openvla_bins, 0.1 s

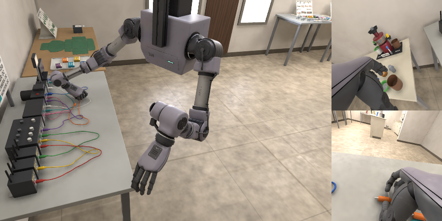R -602 -93 1614, -7 57 82, 98 17 -3, 11, tips 15 28 108, 23 65 109, 5 43 74, -11 40 66, -27 38 59. L -62 224 783, -6 82 57, 63 -41 66, 96, tips 15 12 123, 26 -106 124, 5 -106 125, -16 -106 122, -40 -102 103. Base. Camera 897, 6 -82 -57

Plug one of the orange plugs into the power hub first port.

128 129 129 128 127 127 29 128 128 128 128 128 128 128 128 128 128 128 128 128 128 128 128 128 128 128 128 128 255 128 128 128 128 128 128 128 128 128 128 128 128 128 128 128 128 128 128
